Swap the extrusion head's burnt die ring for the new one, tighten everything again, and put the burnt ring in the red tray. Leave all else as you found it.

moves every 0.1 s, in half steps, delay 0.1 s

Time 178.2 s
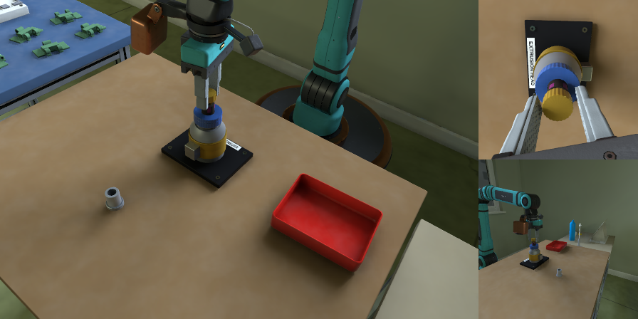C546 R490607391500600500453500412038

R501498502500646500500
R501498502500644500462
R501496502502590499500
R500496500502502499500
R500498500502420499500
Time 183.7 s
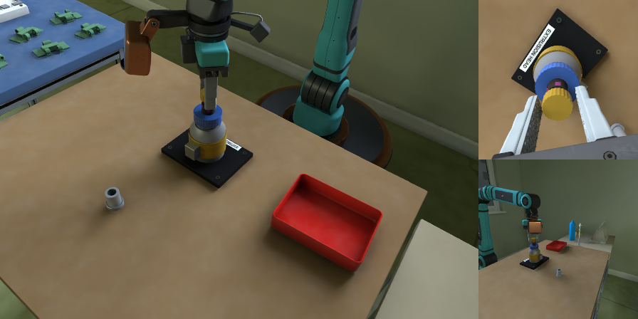C546 R490606391500600500512500401038

R502498501500644500500
R502498501500644500500
R501498502500646500500
R501498502500646500500
R501498502500644500462
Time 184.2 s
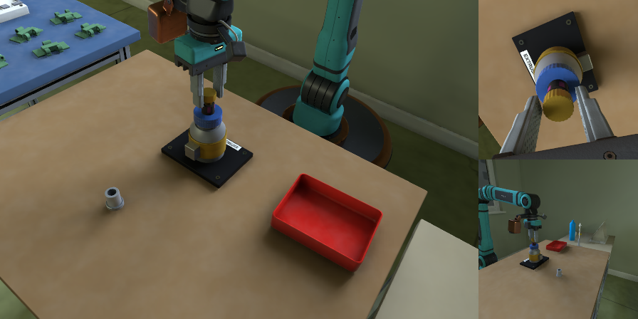C546 R490607391500600500422500437038

R501496502502588499500
R501496502502500499500
R501496502502420499500
R501496502500374500500
R502496501500360500500
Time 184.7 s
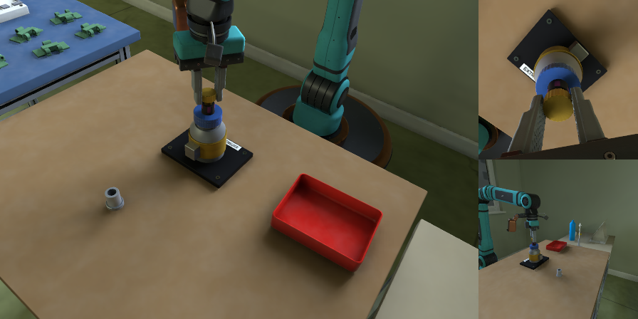C546 R490607391500600500415500448028

R502496501500356500500
R501496502500356500500
R501496502500354500500
R501496502500354500500
R501496502500354500500
